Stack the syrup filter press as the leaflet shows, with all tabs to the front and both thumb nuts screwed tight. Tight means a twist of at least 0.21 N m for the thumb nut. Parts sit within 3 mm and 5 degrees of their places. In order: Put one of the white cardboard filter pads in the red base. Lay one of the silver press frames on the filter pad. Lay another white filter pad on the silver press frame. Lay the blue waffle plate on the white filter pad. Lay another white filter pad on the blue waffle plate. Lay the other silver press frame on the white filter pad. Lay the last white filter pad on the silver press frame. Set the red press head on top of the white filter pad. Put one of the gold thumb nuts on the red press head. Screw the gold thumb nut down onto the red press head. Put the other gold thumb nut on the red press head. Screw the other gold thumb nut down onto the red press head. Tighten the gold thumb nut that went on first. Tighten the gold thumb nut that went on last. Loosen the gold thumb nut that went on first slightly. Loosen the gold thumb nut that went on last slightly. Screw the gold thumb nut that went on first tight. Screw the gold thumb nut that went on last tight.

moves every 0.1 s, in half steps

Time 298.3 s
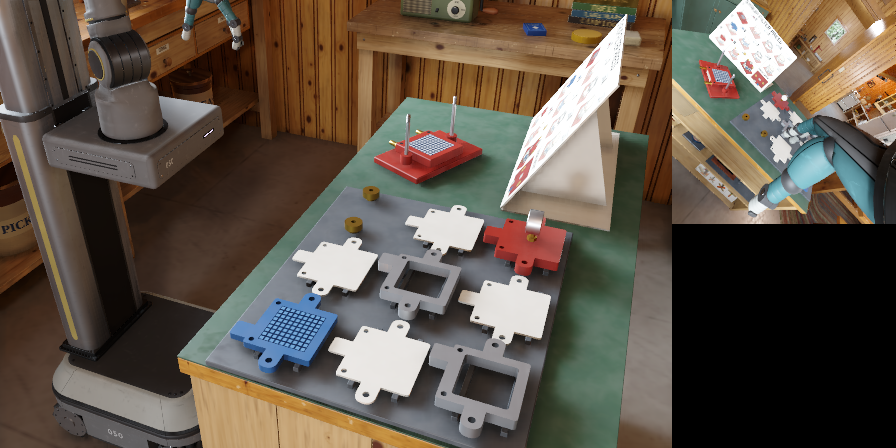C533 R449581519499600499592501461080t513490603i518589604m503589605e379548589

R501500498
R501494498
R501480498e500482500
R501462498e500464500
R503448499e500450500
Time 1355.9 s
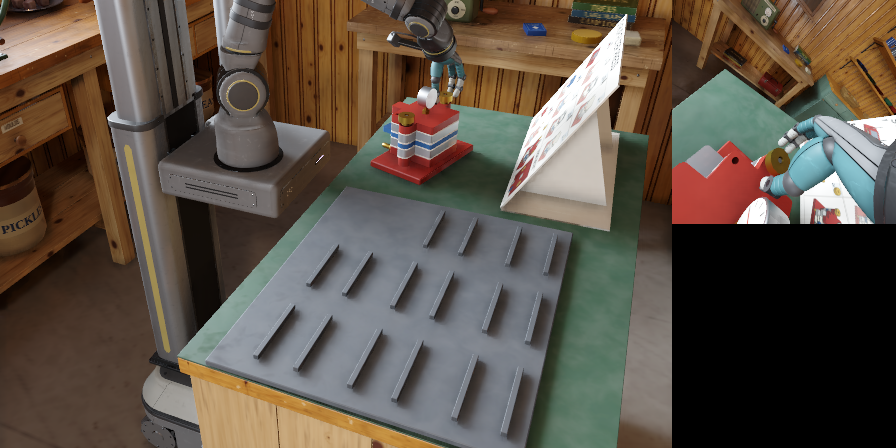C533 R555629573500600498568501573045t512510604i518568605m503568606e468559567

hold
hold
hold
hold
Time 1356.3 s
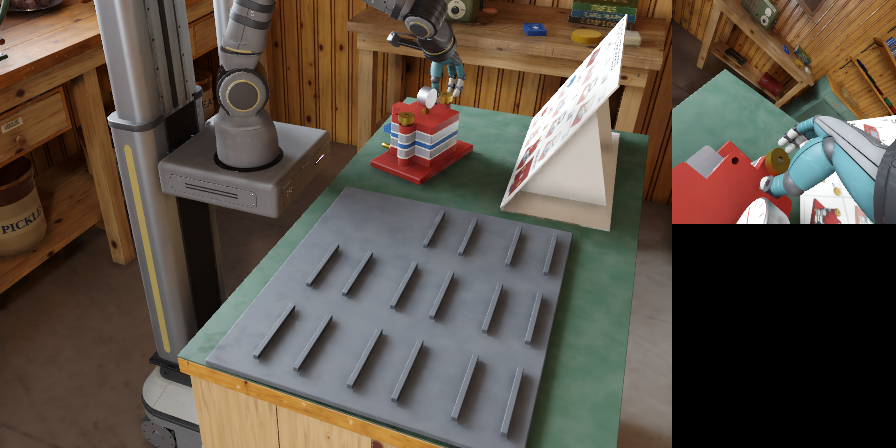C533 R555629573500600498568501573045t512510604i518568605m503568606e468559567

hold
hold
hold
hold
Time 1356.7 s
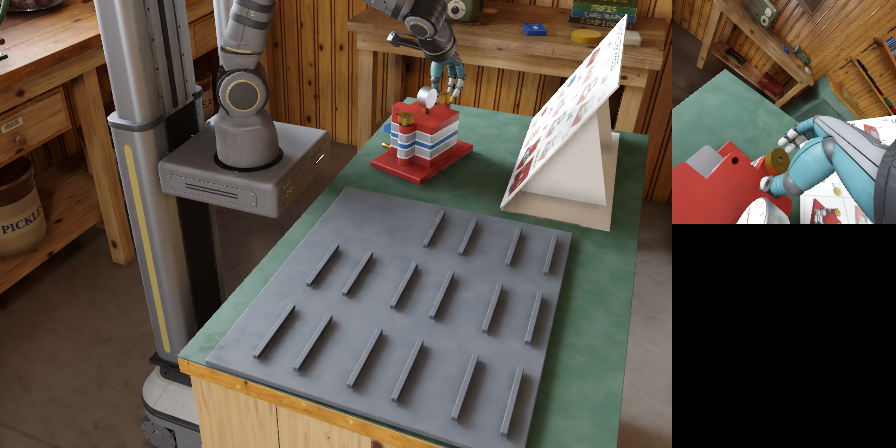C533 R555629573500600498568501573045t512510604i518568605m503568606e468559567

hold
hold
hold
hold
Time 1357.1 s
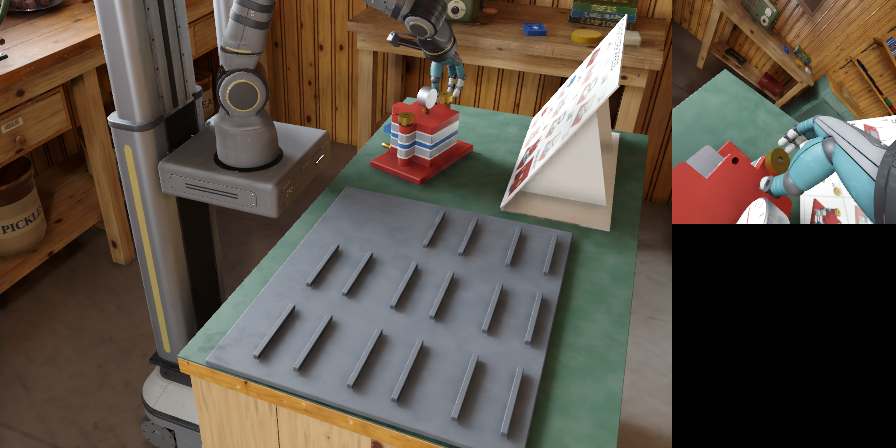C533 R555629573500600498568501573045t512510604i518568605m503568606e468559567

hold
hold
hold
hold
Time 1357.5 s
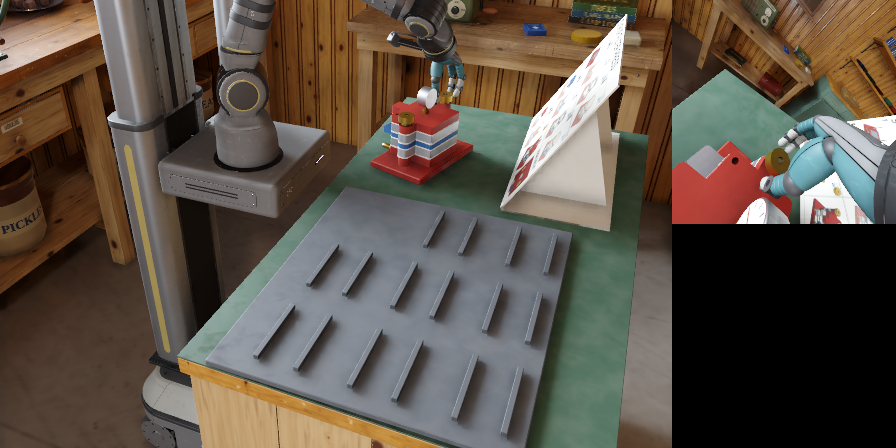C533 R555629573500600498568501573045t512510604i518568605m503568606e468559567

hold
hold
hold
hold
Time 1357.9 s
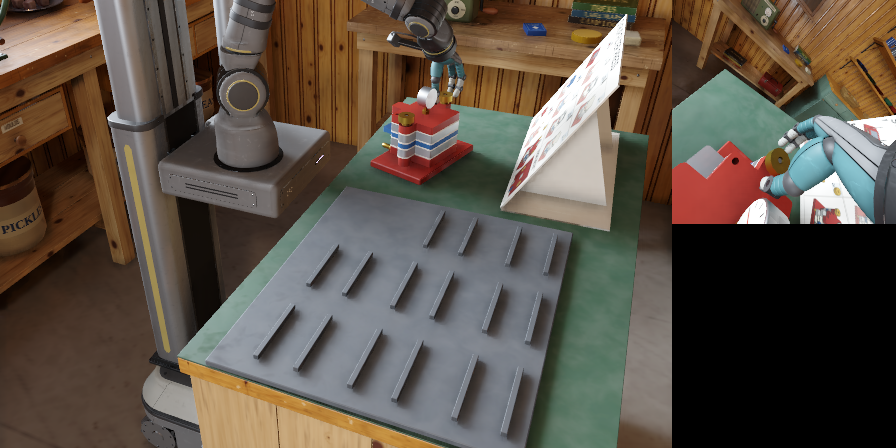C533 R555629573500600498568501573045t512510604i518568605m503568606e468559567

hold
hold
hold
hold
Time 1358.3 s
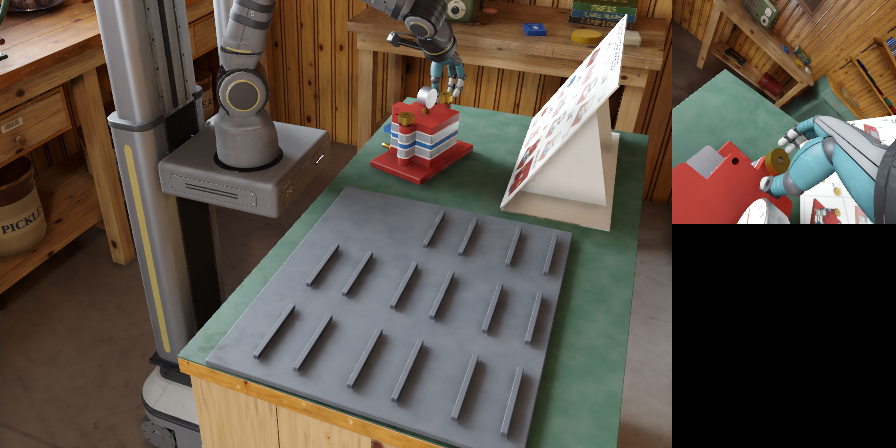C533 R555629573500600498568501573045t512510604i518568605m503568606e468559567

hold
hold
hold
hold
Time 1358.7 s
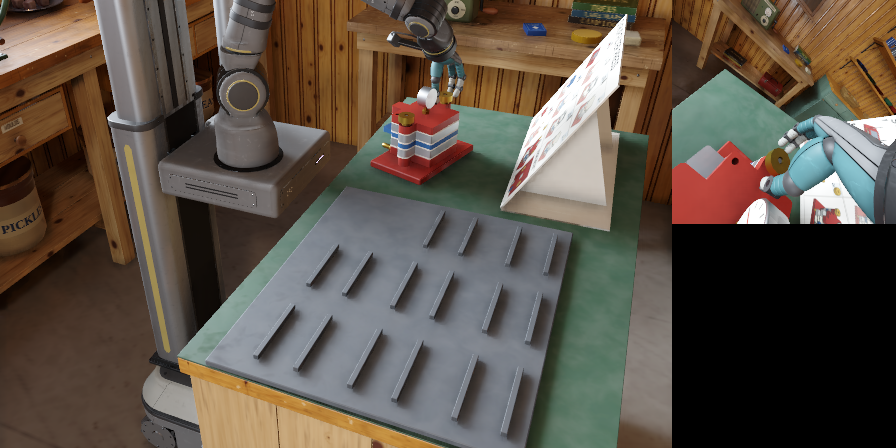C533 R555629573500600498568501573045t512510604i518568605m503568606e468559567

hold
hold
hold
hold
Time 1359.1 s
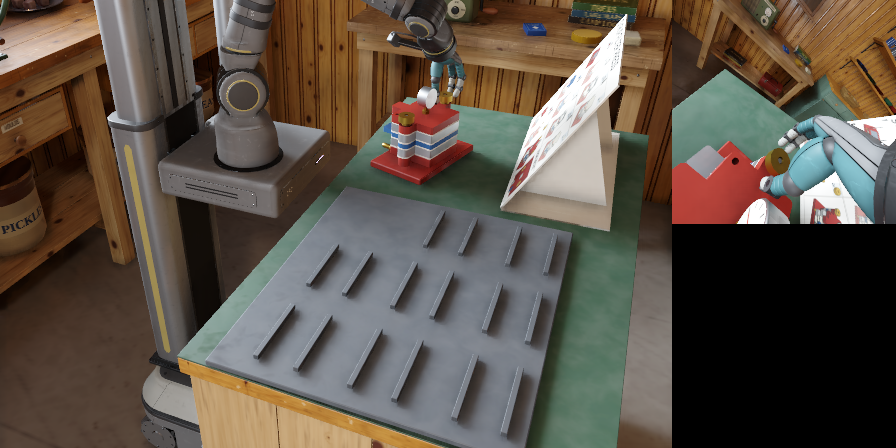C533 R555629573500600498568501573045t512510604i518568605m503568606e468559567

hold
hold
hold
hold
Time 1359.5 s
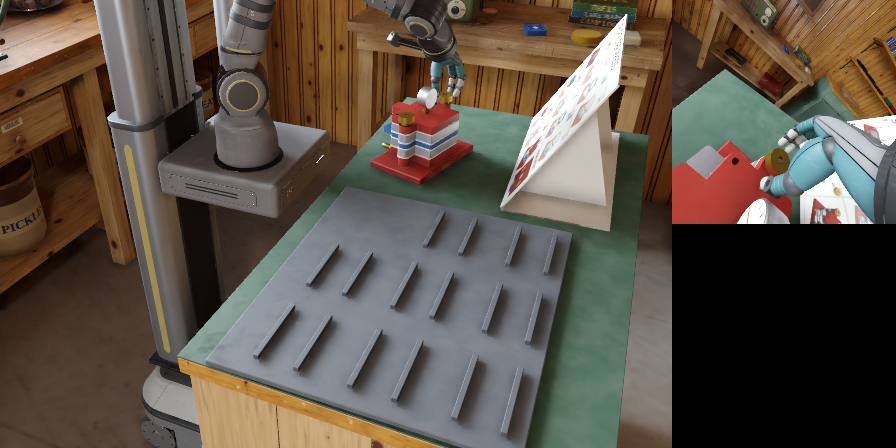C533 R555629573500600498568501573045t512510604i518568605m503568606e468559567

hold
hold
hold
hold
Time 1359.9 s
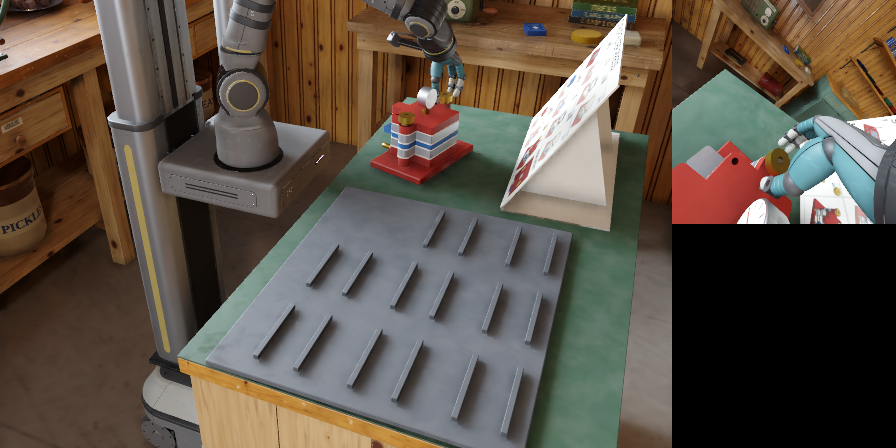C533 R555629573500600498568501573045t512510604i518568605m503568606e468559567

hold
hold
hold
hold
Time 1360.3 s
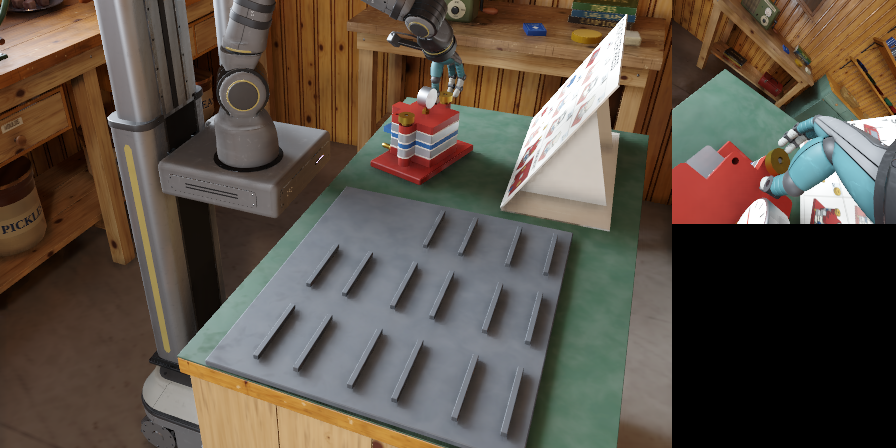C533 R555629573500600498568501573045t512510604i518568605m503568606e468559567

hold
hold
hold
hold
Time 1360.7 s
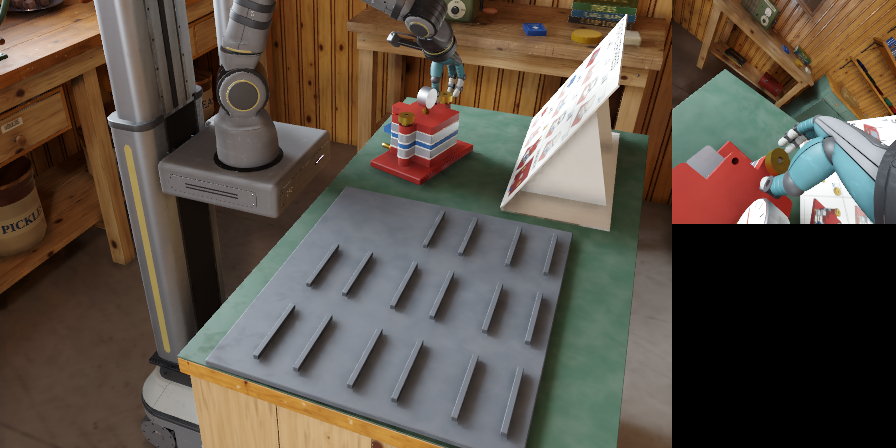C533 R555629573500600498568501573045t512510604i518568605m503568606e468559567

hold
hold
R501496498501506498500
R501490498501514498500
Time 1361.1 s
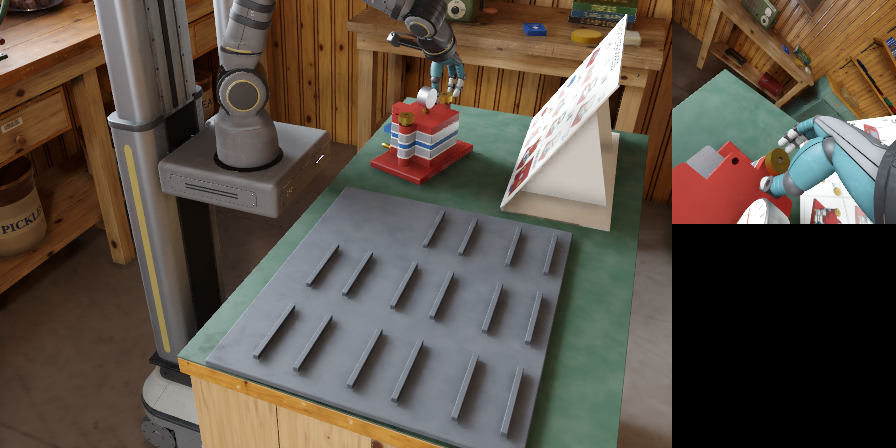C533 R556629573500600498569501573045t512510604i518568605m503568606e468559567

R501480498500524500500
R499470497500534500500
R499464497500546500500
R501458498500554500500
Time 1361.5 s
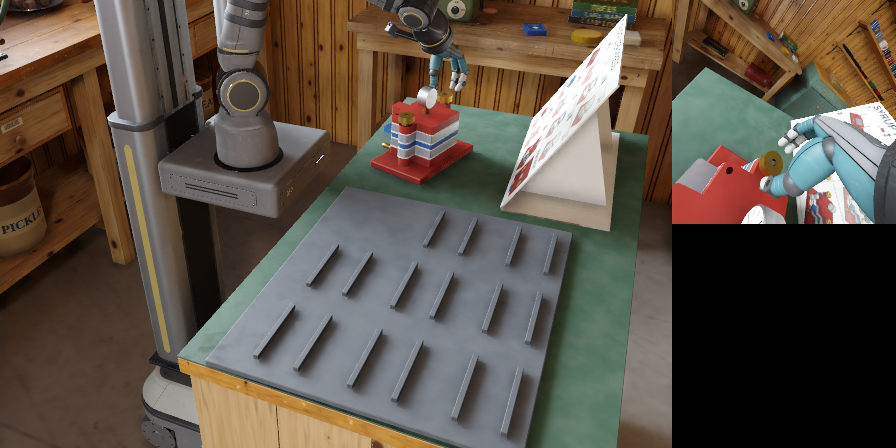C533 R556625573500600498581501559045t512510604i518568605m503568606e462558567

R501456498500558500500
R502454496500558500500
R500456496500560500500
R498460499500560500500
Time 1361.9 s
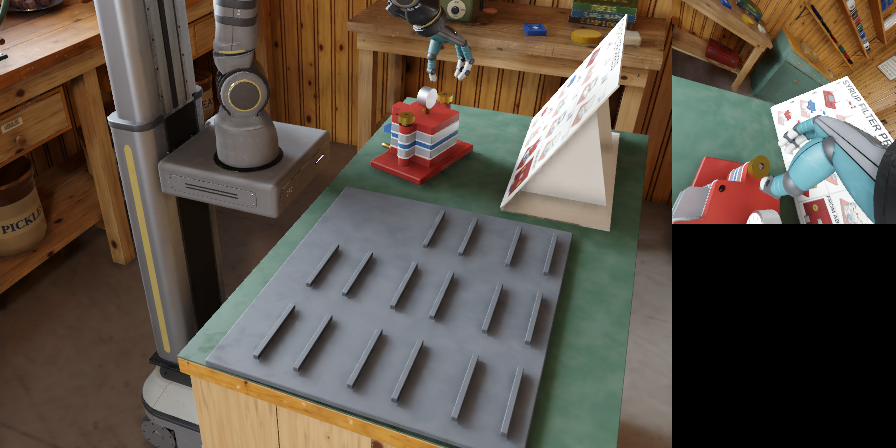C533 R556617572499600498596501528045t512510604i518568605m503568606e455558566

R495466498501560498500
R492470492501560498500
R489478486500560500500
R486486483500562500500
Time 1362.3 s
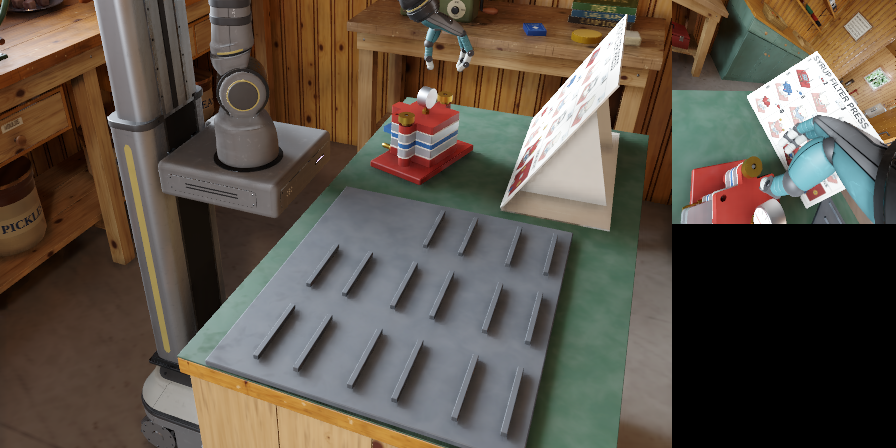C533 R555612571499600499600501493045t512510604i518568605m503568606e450558567

R485492480500562500500
R481498479500562500500
R479500473500560500500
R476500470500560500500
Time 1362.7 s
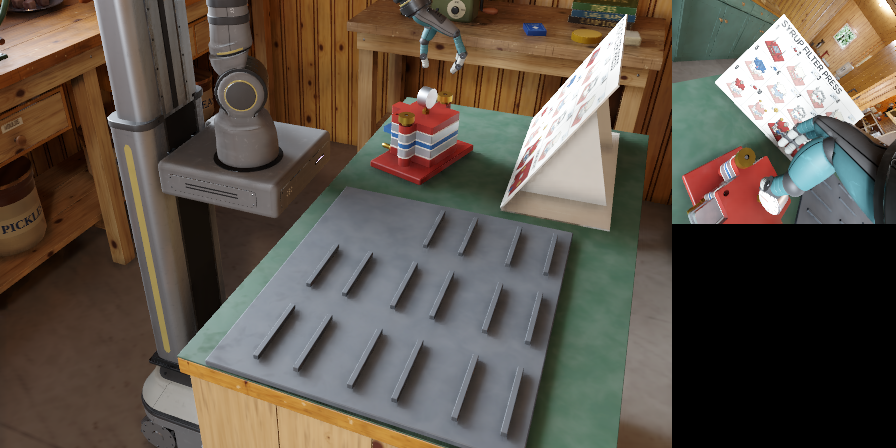C533 R552611568499600499593501462045t512510604i518568605m503568606e448558568

R476500465500560500500
R474502465500560500500
R475502463500560500500
R473500462500560500500
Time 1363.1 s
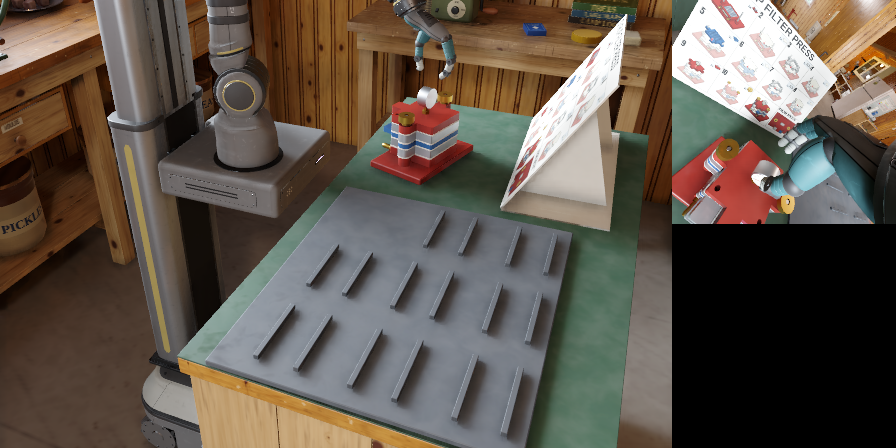C533 R547611562499600500570501429045t512510604i518568605m503568606e448558569

R472498464500560500500
R470498463499560502500
R471500467499560502500
R472500468499560502500
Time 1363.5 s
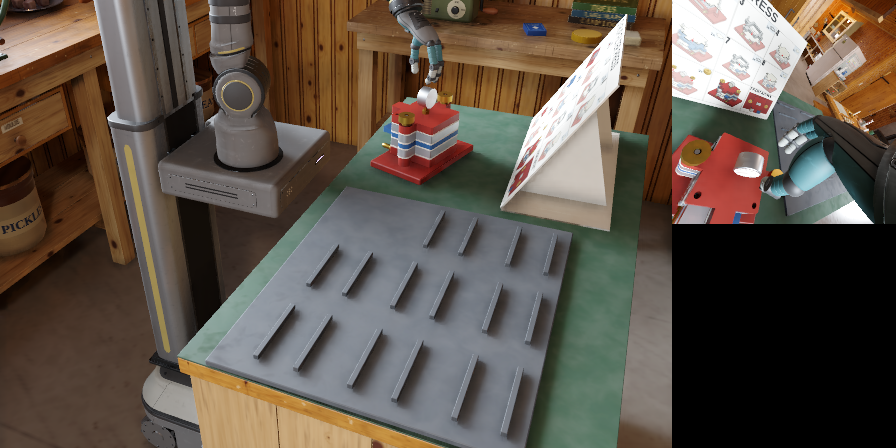C533 R542611556499600501541501409045t512510604i518568605m503568606e450558570

R476498470500560500500
R478496471500560500500
R480498471500560500500
R479500473499560502500
